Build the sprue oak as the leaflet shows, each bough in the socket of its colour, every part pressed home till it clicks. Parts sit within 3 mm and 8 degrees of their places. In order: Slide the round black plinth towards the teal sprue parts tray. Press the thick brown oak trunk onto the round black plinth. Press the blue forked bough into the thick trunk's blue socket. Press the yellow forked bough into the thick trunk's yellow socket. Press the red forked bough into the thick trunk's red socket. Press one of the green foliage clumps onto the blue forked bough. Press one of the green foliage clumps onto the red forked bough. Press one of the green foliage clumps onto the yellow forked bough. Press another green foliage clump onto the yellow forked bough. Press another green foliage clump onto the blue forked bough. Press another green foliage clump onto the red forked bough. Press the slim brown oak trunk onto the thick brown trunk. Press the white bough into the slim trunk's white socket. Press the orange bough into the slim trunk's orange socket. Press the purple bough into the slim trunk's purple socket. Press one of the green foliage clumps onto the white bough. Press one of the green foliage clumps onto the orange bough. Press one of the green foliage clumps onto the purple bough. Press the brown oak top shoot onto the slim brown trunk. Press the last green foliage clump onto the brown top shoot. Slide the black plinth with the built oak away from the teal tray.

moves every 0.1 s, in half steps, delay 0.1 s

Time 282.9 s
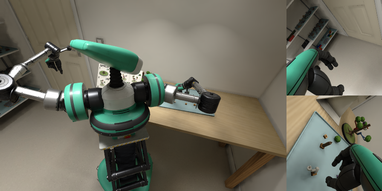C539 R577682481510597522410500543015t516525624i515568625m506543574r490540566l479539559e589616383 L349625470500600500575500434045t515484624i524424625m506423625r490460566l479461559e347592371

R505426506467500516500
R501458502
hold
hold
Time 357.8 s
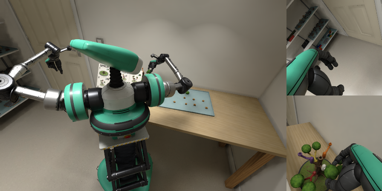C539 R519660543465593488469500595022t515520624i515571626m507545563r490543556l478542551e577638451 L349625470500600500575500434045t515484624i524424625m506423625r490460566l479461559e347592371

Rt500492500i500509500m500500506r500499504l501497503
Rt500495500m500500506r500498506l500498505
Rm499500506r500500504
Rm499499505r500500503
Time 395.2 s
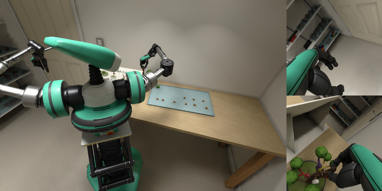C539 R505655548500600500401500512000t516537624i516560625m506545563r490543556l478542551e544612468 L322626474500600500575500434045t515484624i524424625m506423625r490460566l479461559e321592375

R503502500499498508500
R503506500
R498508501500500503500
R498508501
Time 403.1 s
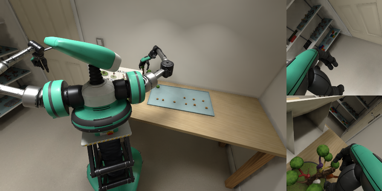C539 R505657548496600500401496511033t515514624i515580625m506543574r490541566l479539559e545614468 L322625474500600500575500434045t515484624i524424625m506423625r490460566l479461559e321592375

R571438478499512498500e526484472
R605462470499516498500e538498461
R622496469499518498500e541508451
R620536469499518498500e539516452
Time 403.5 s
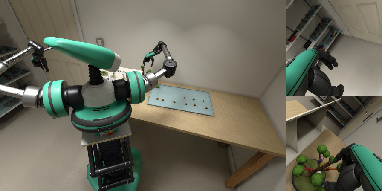C539 R518646544497600500402497518033t515514624i515580625m506543574r490541566l479539559e550611462 L322626474500600500575500434045t515484624i524424625m506423625r490460566l479461559e320592375

R600572473500518497500
R573602480500518497500
R549622485499518496500
R531632491498518497500
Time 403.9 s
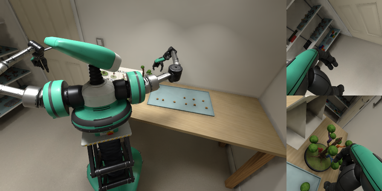C539 R539658539498600500405498531033t515514624i515580625m506543574r490541566l479539559e557615453 L323625474500600500575500434045t515484624i524424625m506423625r490460566l479461559e321592375

R518626494499516498500
R509610495502514499500
R503588498502512499500
R500568500502508499500
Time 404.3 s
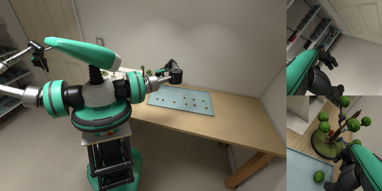C539 R544686537500600499410500543033t515514624i515580625m506543574r490541566l479539559e558620450 L322625474500600500575500434045t515484624i524424625m506423625r490460566l479461559e320592375

R500546500
R500522500
R500504500500502500500
hold
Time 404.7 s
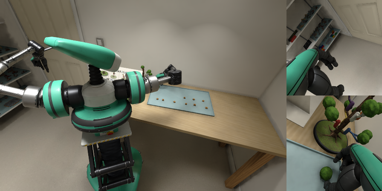C539 R544694537500600499411500545033t515514624i515580625m506543574r490541566l479539559e558622451 L322625474500600500575500434045t515484624i524424625m506423625r490460566l479461559e321592375

hold
hold
R500512500
R498526501503500500500
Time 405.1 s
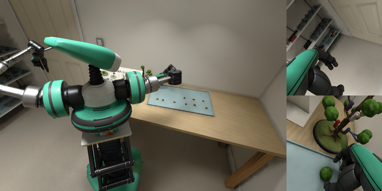C539 R544695537500600499411500546033t515514624i515580625m506543574r490541566l479539559e558622451 L322625474500600500575500434045t515484624i524424625m506423625r490460566l479461559e321592375

R498532501
R500528500
R500520500
R500514500
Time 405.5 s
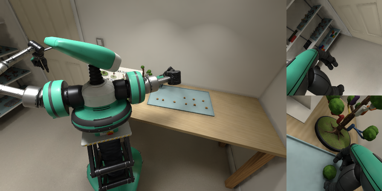C539 R544701538500600500411500546033t515514624i515580625m506543574r490541566l479539559e557623453 L322625474500600500575500434045t515484624i524424625m506423625r490460566l479461559e321592375

hold
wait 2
Rt500503500i500497500
R500500500t500505500i500495500
Ri500495500
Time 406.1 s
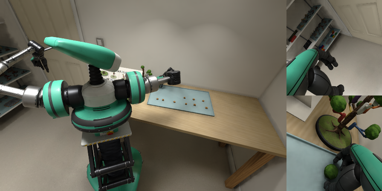C539 R544702538500600500411500546031t515515624i515579625m506543574r490541566l479539559e556623453 L322625474500600500575500434045t515484624i524424625m506423625r490460566l479461559e321592375

Rt500504500i500495500
Rt500504500i500495500
Ri500495500
Rt499504500i500495500
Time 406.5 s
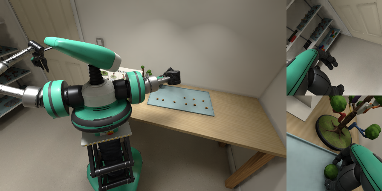C539 R544702538500600500411500546023t516520624i515573625m506543574r490541566l479539559e556623453 L322625474500600500575500434045t515484624i524424625m506423625r490460566l479461559e321592375

Rt499504500i500495500
Rt499500500i500499500
Rt501505499i501494499m500500499
Rt501511498i501488497m500500497r500500497l500500497
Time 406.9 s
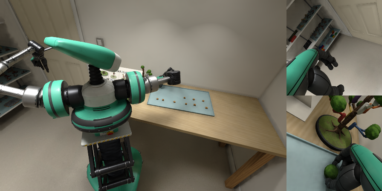C539 R544702538500600500411500546020t515521625i515570626m506543574r490541566l479539559e556623453 L322625474500600500575500434045t515484624i524424625m506423625r490460566l479461559e321592375

Rt502514497i502485496
Ri502487496m500500497r500500497
R500496500m500500497r500500497l501501498
R500480500t501511498i501489498m500500497l501501498
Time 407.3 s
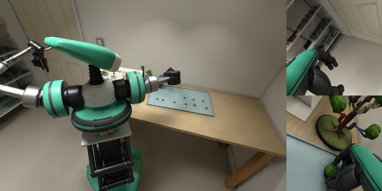C539 R544702538500600500411500546018t515522624i516568625m506543571r490541562l479540556e556623453 L322625474500600500575500434045t515484624i524424625m506423625r490460566l479461559e321592375

R500458500t501510498i501491498m500500497r500500497l500501498
R499426498500510500500t501509498i500492498m500500497l500500498
R497400500500522500500t501508499m500500497r500501497l500500498
R493378500500530500500t501507499i501493499m500500497l500501498
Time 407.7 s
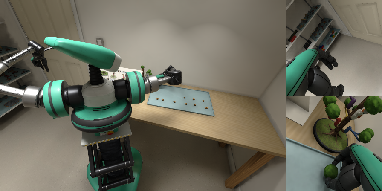C539 R544691538500600501413500550018t515523624i515569625m506544567r490541559l479540554e560620447 L322626474500600500575500434045t515484624i524424625m506423625r490460566l479461559e321592375

R485366504498536501500i501493499m500501498
R475364507498540501500r499501499
R465368510500542500500t500507499m500501500r499501500
R445380514500540500500m500500501l500499501
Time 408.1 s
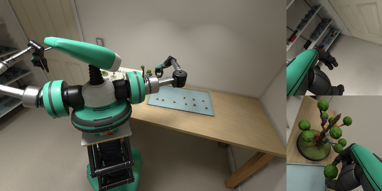C539 R541668538500600501426499568019t516522624i515569625m506544564r490542557l478542552e563618441 L322625474500600500575500434045t515484624i524424625m506423625r490460566l479461559e321592375

R423396521498540501500i501494499r500500501
R396430529498540501500m500500501
R380462534500540500500e478484550 Le501500502
R384486533500534500500
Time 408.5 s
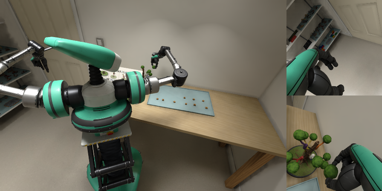C539 R526647542500600500448500586019t515522624i515569625m506544565r490542558l478541553e562616444 L322625474499600500575500434045t515484624i524424625m506423625r490460566l479461559e321592375

R404494529500528500500
R435516517498518501500
R465524510500510500500
R487520503
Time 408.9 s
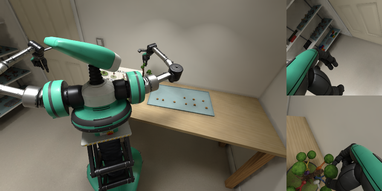C539 R506647548500600500467500594019t515522624i515569626m506545565r490542558l478541553e556613454 L322626474500600500575500434045t515484624i524424625m506423625r490460566l479461559e321592375

R496506501501502502500
hold
hold
Rt501508498i501492498m500500501r500500501
